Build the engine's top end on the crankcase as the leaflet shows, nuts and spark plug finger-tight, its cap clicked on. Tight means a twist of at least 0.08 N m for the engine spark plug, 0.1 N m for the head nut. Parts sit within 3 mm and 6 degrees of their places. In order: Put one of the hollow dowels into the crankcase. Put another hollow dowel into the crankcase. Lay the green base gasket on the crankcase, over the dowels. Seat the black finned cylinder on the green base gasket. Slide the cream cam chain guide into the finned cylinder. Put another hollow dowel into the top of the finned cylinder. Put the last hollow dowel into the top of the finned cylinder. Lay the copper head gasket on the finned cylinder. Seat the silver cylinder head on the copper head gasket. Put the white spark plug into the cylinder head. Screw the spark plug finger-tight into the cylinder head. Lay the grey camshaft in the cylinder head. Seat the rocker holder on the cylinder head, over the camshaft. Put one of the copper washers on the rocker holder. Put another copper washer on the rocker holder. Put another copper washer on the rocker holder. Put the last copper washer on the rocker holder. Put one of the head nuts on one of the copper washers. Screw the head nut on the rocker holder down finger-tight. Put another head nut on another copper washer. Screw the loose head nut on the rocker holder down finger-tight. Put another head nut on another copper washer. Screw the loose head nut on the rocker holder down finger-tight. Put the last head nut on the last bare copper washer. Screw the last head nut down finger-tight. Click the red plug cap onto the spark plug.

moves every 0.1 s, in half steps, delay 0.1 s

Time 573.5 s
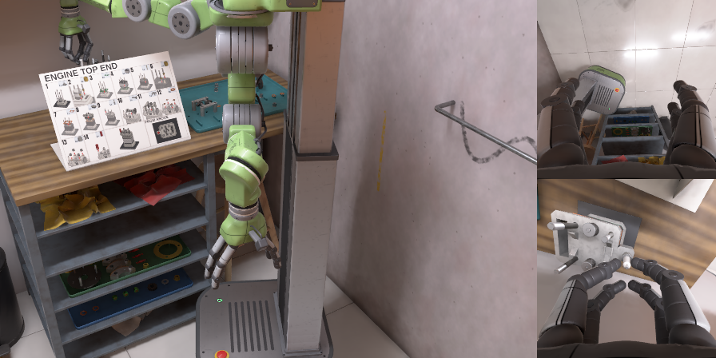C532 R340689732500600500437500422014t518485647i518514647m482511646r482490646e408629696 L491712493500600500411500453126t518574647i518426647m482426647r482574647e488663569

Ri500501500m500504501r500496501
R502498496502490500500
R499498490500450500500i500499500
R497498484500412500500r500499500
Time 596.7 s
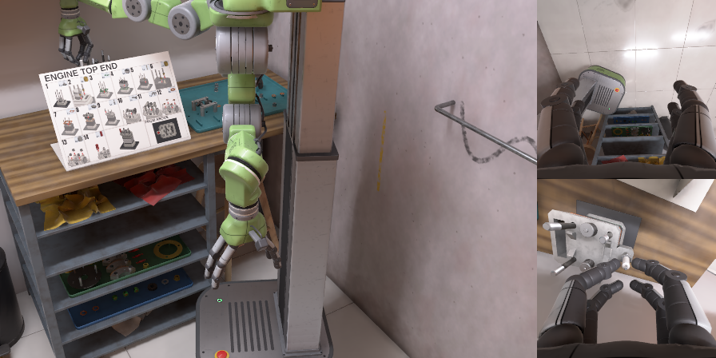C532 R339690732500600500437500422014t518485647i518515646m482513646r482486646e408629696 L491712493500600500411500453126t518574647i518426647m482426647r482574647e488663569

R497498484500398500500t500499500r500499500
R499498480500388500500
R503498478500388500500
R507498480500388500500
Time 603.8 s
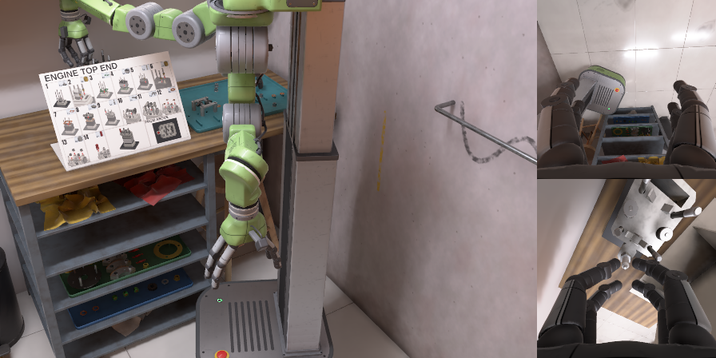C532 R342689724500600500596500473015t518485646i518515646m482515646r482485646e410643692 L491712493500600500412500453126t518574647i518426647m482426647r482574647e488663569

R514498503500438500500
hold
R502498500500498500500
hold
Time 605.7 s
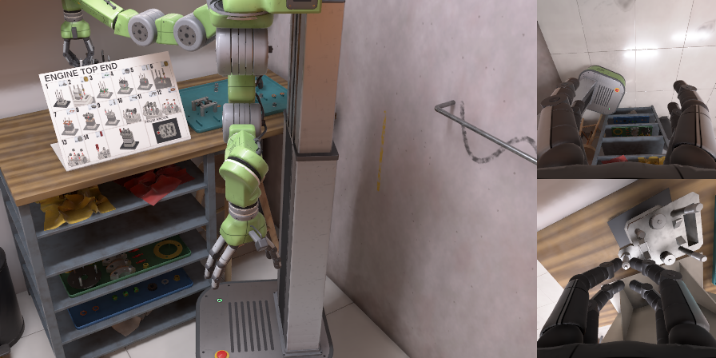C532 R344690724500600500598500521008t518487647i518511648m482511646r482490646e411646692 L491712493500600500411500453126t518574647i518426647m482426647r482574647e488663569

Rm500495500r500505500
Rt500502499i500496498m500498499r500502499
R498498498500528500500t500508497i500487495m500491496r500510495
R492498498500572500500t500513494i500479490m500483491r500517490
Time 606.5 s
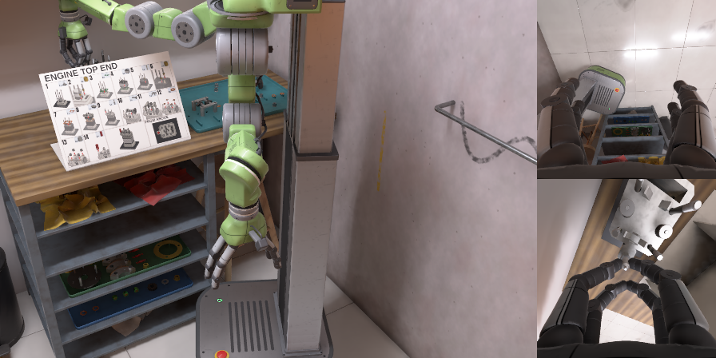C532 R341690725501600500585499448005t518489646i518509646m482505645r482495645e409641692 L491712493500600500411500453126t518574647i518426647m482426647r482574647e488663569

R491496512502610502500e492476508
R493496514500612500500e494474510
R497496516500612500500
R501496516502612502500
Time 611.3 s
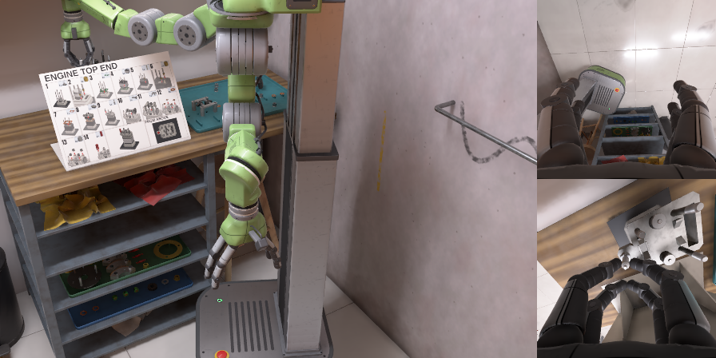C532 R344690724500600500598500519009t519487647i518512646m482508647r482494647e411646692 L491712493500600500411500453126t518574647i518426647m482426647r482574647e488662569

R488496501500596500500t500516492i500477488m500478487r500522487 Le500504498
R488496503500598502500i500479489
R490496505502598502500t500516493i500478489r500521488
R492496508502598500500m500479489
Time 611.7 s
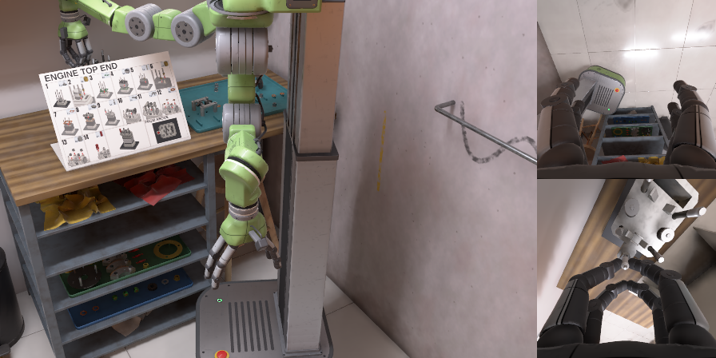C532 R341690725500600500590500457005t518489646i518509646m482506645r482496646e409642692 L491712493500600500411500454126t518574647i518426647m482426647r482574647e488663569

R493496512500598500500
R495496514500598502500
R499496514502598502500
R503496514502598500500
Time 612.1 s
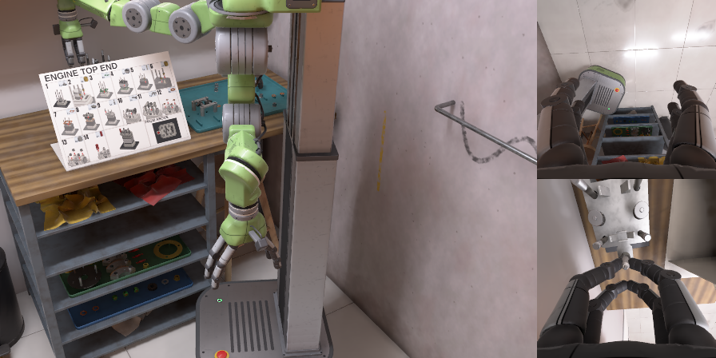C532 R339690727500600500539500408004t518489646i518509646m482506645r482496646e408636694 L491712493500600500411500453126t518574647i518426647m482426647r482574647e488663569

R505496514500598500500e500480508
R507496512500588500500e502486508
R506496508500554500500e502492504
R506496502
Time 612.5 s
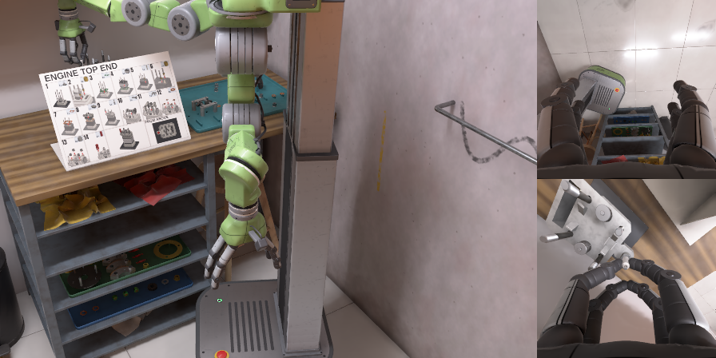C532 R338690730500600500471500404004t518489646i518509646m482506645r482496646e407632695 L491712493500600500411500453126t518574647i518426647m482426647r482574647e488663569

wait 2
Rt501510495i500483492m500485492r500515492
Rt500503499i500495498m500495498r500505498
Rt500499500i500501500m500501500r500499500
Rt500499500i500501500m500501500r500499500
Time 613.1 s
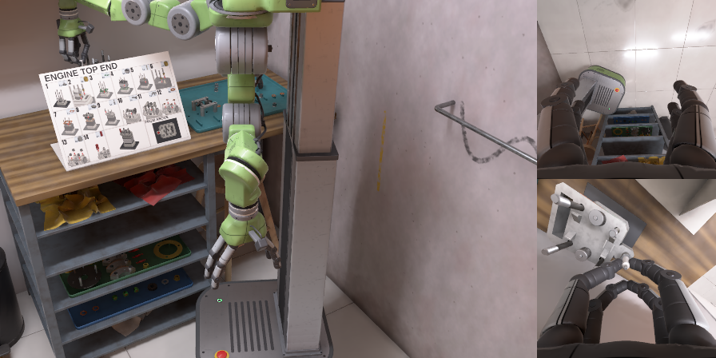C532 R339690730500600500463500407005t518489646i518510646m482506646r482495646e407632695 L491712493500600500411500453126t518574647i518426647m482426647r482574647e488663569

Rt500498500i500501500m500502500r500498500
Rt500497500i500501500m500502500r500498500
Rt500494500i500505499m500508500r500492500
Rt500493500i500509499m500510500r500488500
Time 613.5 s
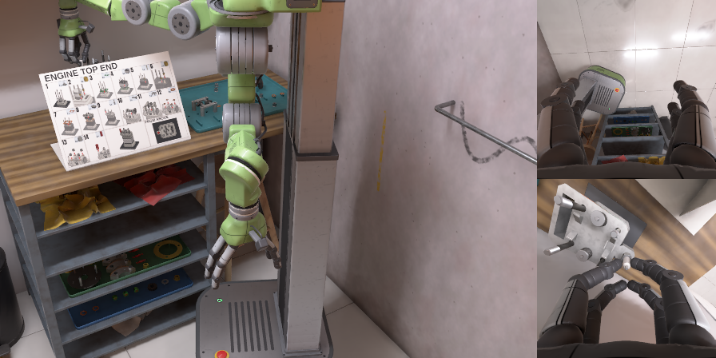C532 R339690731500600500463500407011t518487647i518513647m482509646r482493646e407632695 L491712493500600500411500453126t518574647i518426647m482426647r482574647e488663569

Rt500495500i500507499m500509500
Ri500504500r500493500
Rm500503501
hold
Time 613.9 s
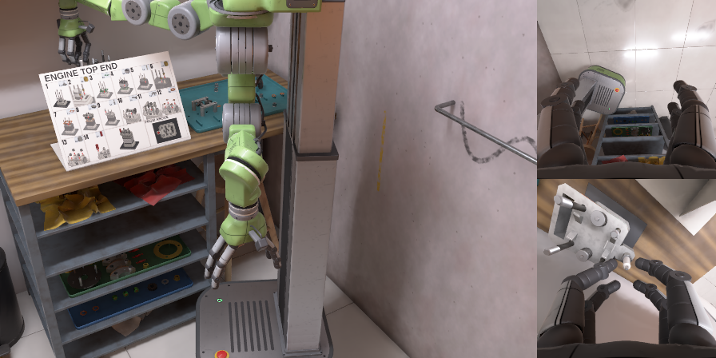C532 R339690731500600500463500407024t518480647i518520646m482518646r482482646e407632695 L491712493500600500411500453126t518574647i518426647m482426647r482574647e488663569

R502498498500498500500
R504498496500490500500
R504498494500478500500r500499500
R504498492500462500500
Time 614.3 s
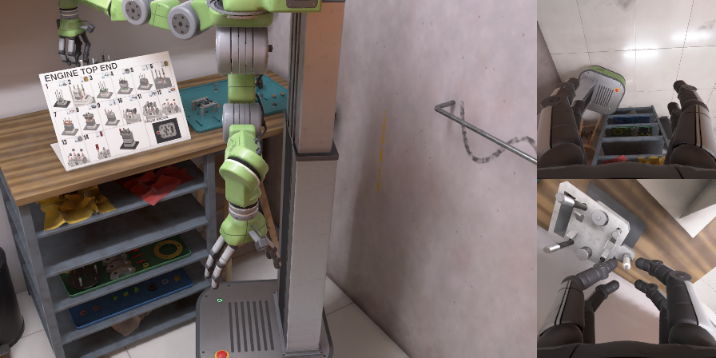C532 R339690730501600500468500405025t518480647i518520646m482520647r482481646e407632695 L491712493500600500411500453126t518574647i518426647m482426647r482574647e488663569

R504496492500450502500
R504496490500438502500t501500500
R507498488500426500500
R507498486500420500500
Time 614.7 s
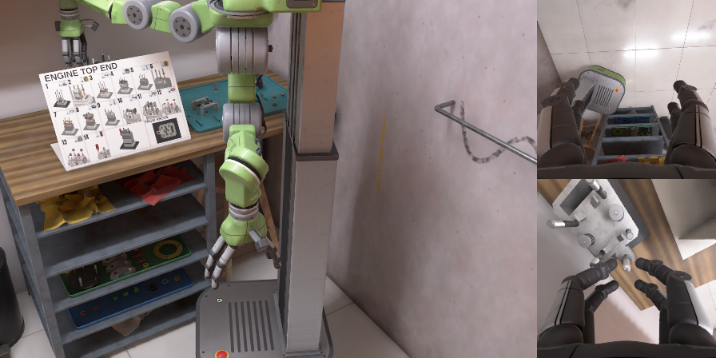C532 R339690729500600500500500400024t518480646i518520646m482520647r482480646e408635695 L491712493500600500411500453126t518574647i518426647m482426647r482574647e488663569

R507500486500418500500
R507498488502418500500
R507498488500422500500
R506498490500432500500
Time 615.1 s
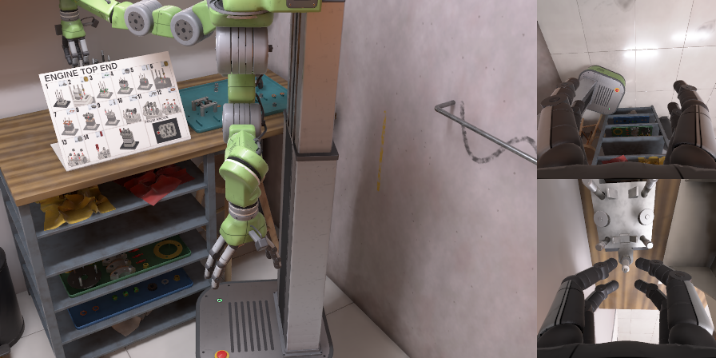C532 R340690726500600500563501422024t519480646i518520646m482520647r482480646e409639693 L491712493500600500411500453126t518574647i518426647m482426647r482574647e488663569

R506498490500444498500
R504502492500460498500
R504506496500474500500
R504512498
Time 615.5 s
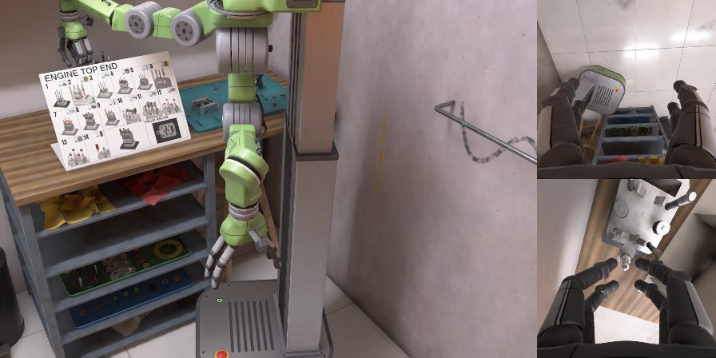C532 R341690725501600500587500450024t519480646i518520646m482520647r482480646e409641692 L491712493500600500411500453126t518574647i518426647m482426647r482574647e488663569

R502518498500496500500
R502520498
R502518498
R502510498
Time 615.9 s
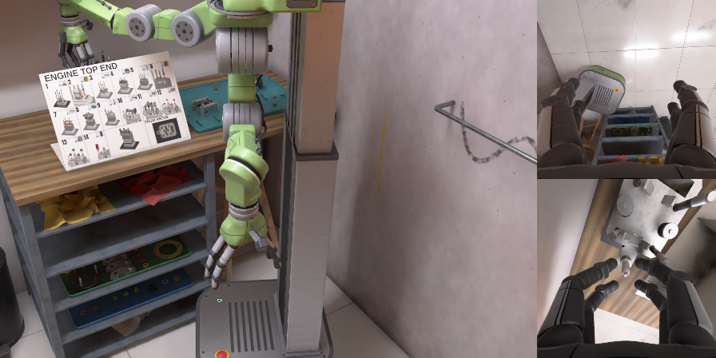C532 R341695725501600500588499453024t519480646i518520646m482520647r482480646e409643692 L491712493500600500411500453126t518574647i518426647m482426647r482574647e488663569

hold
hold
R504498498t500503500i500498500m500496500r500503500
Rt500505500i500496500m500494500r500504500
hold
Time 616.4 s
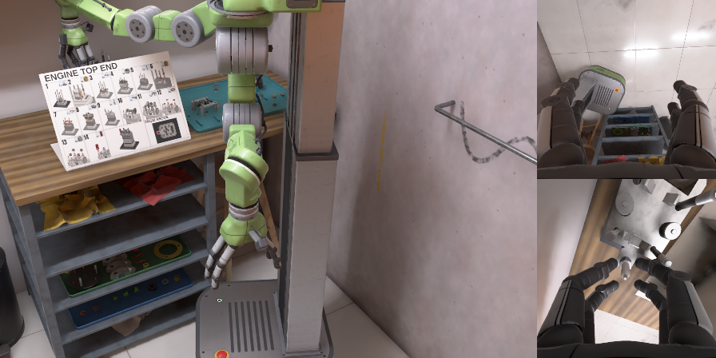C532 R341696725501600500588500453022t519482646i518520646m482518647r482481646e410644692 L491712493500600500411500453126t518574647i518426647m482426647r482574647e488663569

Rt500505500i500496500m500494499r500504500
Rt499500500i500496501m500494500r500504501
Ri500496501m500495500r500504501
Rt500499500i500495500m500495500r500505500
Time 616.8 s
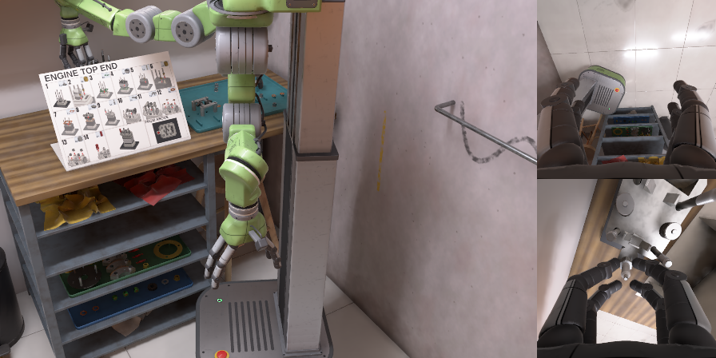C532 R341696725501600500588500453015t518484647i518515647m482511647r482485647e410644692 L491712493500600500411500453126t518574647i518426647m482426647r482574647e488663569

Ri500494500m500495500r500506500
Ri500499500m500495500r500506500
Ri500500499m500496500r500506500
Rt500502499i500495498m500498499r500502499
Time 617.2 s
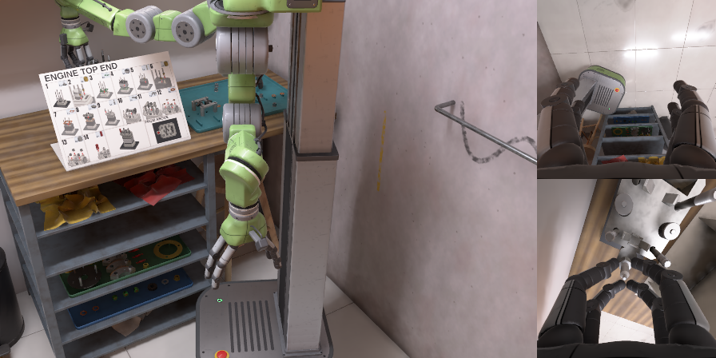C532 R341696725501600500588500453014t519483647i518513648m482506647r482491647e410644692 L491712493500600500411500453126t518574647i518426647m482426647r482574647e488663569

Rt500514494i500478490m500483490r500518490
Rt500525488i500464480m500469479r500531479
Rt500530483i500458471m500462471r500538471
Rr500537473
R502496500500502502500
R500496500500510502500
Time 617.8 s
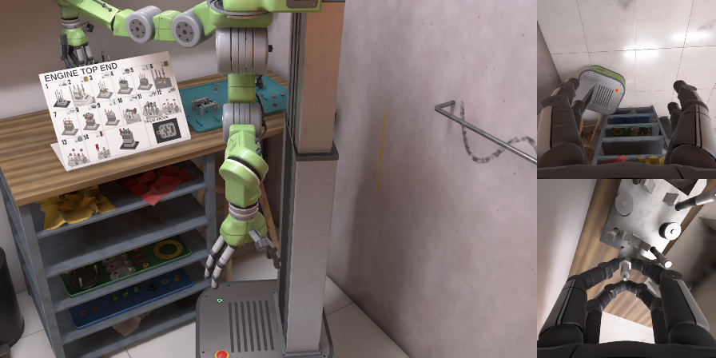C532 R341696725501600500588500453009t519486646i518511646m482503645r482494645e410644692 L491712493500600500411500453126t518574647i518426647m482426647r482574647e488663569

R500496500500518500500t500528484
R500496500502522500500
R500496500502522500500
R500496500500522500500
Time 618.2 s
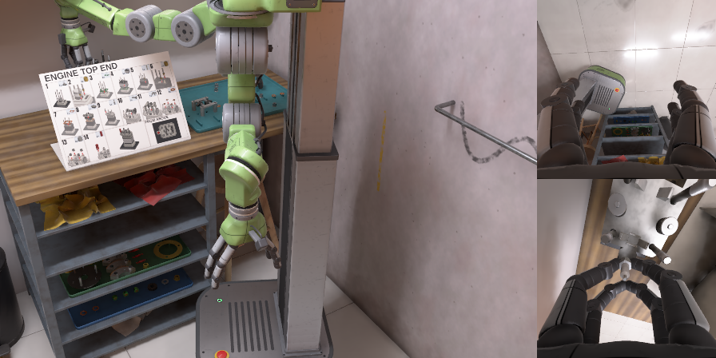C532 R340696725500600500582500442009t519486646i518511646m482503645r482494645e410644692 L491712493500600500411500453126t518574647i518426647m482426647r482574647e488663569

R500496500500522500500
R500496500500522500500
R500496500500522500500
R500496502500524502500
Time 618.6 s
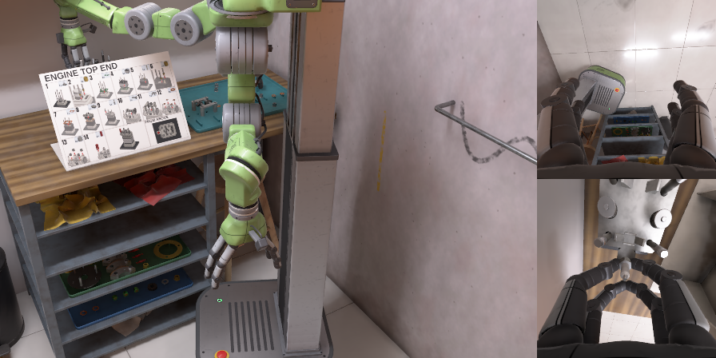C532 R340696726501600500571500430009t518486646i518511646m482503645r482494645e409642692 L491712493500600500411500453126t518574647i518426647m482426647r482574647e488663569

R500496502502524502500
R502496500502522500500
R502496500500522500500
R502496502500522500500
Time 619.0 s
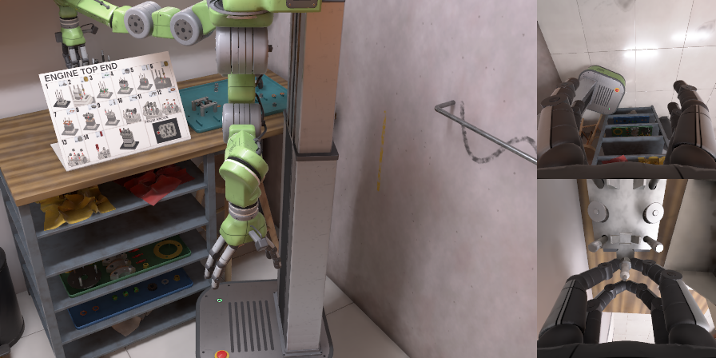C532 R339696726500600500559500419009t518486646i518511646m482503645r482494645e409641693 L491712493500600500411500453126t518574647i518426647m482426647r482574647e488663569

R502496502500522500500
R502496500500516500500
R502496500500512500500
R502496500502510500500
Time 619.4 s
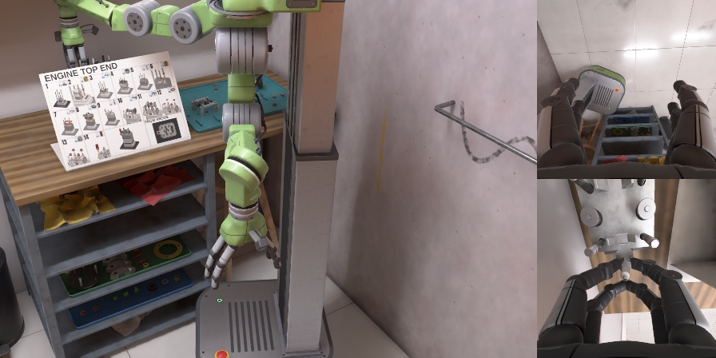C532 R339696727500600500548500412009t518486646i518511646m482503645r482494645e408639693 L491712493500600500411500453126t518574647i518426647m482426647r482574647e488663569

R504496498502508500500
R502496498500508500500
R502496500500510500500
R502496500500514500500
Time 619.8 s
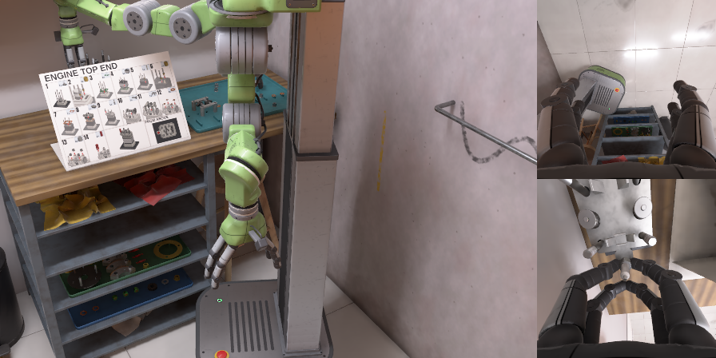C532 R339696727501600500543500410009t517486646i518511646m482503645r482494645e408639693 L491712493500600500411500453126t518574647i518426647m482426647r482574647e488663569

R504496500500520500500
R502496502500524502500e498504502 Le500498500
R502496502500522500500i499459471
R504496500500518500500i499458471
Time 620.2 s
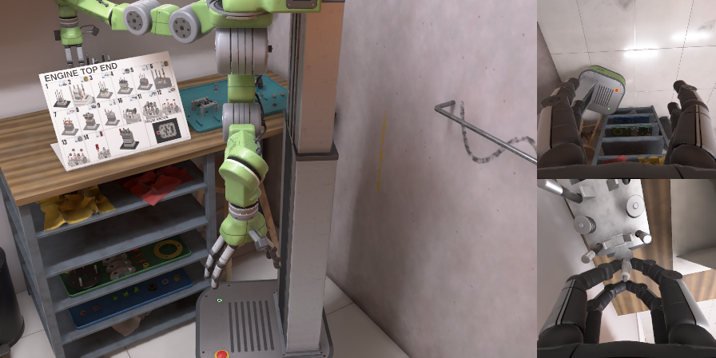C532 R339696728500600500530500405010t516486646i518511646m482503645r482494645e408639694 L491712493500600500412500453126t518574647i518426647m482426647r482574647e488663569

R502496500502512500500i498458471
R502496500502510500500i498458471
R502496498500510500500i498458471
R502496500500510502500i498458471
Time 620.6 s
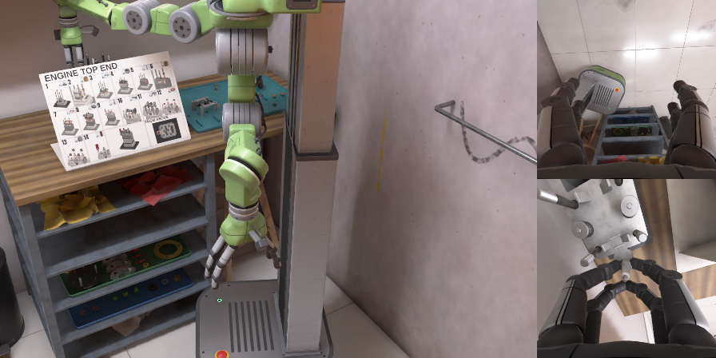C532 R339696728501600501523500403010t516486646i518511647m482503645r482494645e408638694 L491712493500600500411500453126t518574647i518426647m482426647r482574647e488663569

R500496498500510502500t502527485i498458471
R498496500500514502500t500525486i498459471
R496496500500518500500t499525486i498460471
R496496500i498460471
